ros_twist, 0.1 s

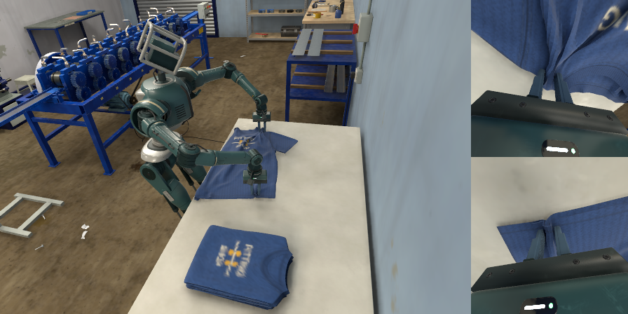R 540 -225 815, 0 1 -100, -98 -22 0, 21. L 453 354 815, 1 0 -100, -99 -17 -1, 21. Base. Camera 812 -1296 1817, -26 77 -58, 96 27 -7

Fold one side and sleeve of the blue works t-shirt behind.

right_twist: {linear: {x: 0.000, y: 0.000, z: 0.000}, angular: {x: -0.04, y: 0.00, z: 0.00}}
right_gripper: {position: 0.015}
left_twist: {linear: {x: -0.005, y: 0.006, z: 0.000}, angular: {x: -0.03, y: 0.00, z: 0.00}}
left_gripper: {position: 0.014}
cmd_vel: {linear: {x: 0.000, y: 0.000}, angular: {z: 0.00}}
